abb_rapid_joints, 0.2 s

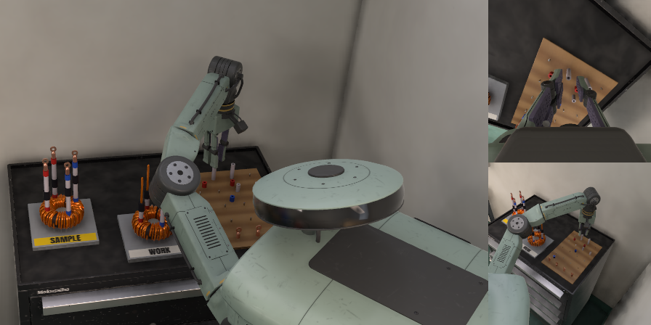R joints 15 114 88 59 -110 -104 -67, 645 -448 72, 0 0 -100, -18 -98 0, 24. Torso joints 619. Base. Camera -288 1022 1244, 41 -72 -56, -83 -56 10
MoveAbsJ [15.0,114.3,87.7,59.0,-109.8,-104.1,-66.8], vmax, fine, tool0;
g_MoveTo 24.4;
Set_torso [619.1];
Set_base [0.0,0.0,0.0];

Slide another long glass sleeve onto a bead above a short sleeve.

MoveAbsJ [14.1,113.3,87.7,61.0,-109.3,-103.0,-67.6], vmax, fine, tool0;
Set_base [0.1,0.2,0.0];
